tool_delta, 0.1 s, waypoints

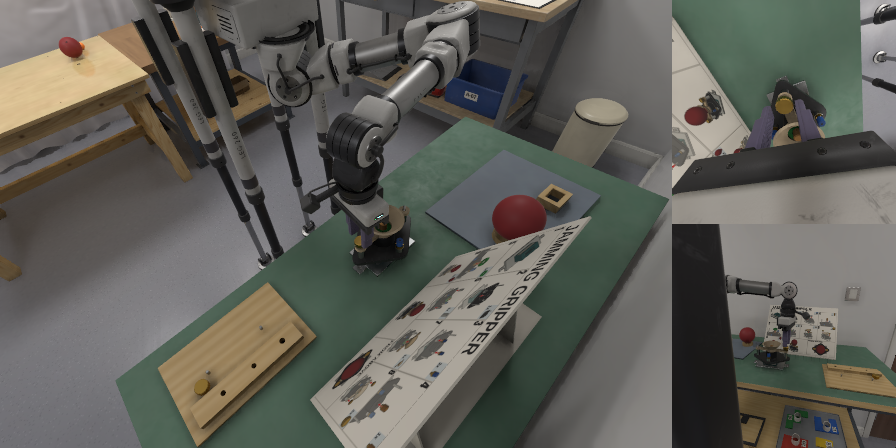R 2 499 379, 0 100 0, -57 0 82, 31. Base. Camera 618, -7 77 63, 100 9 0

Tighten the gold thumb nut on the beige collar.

R500500498501500443500 B500500500
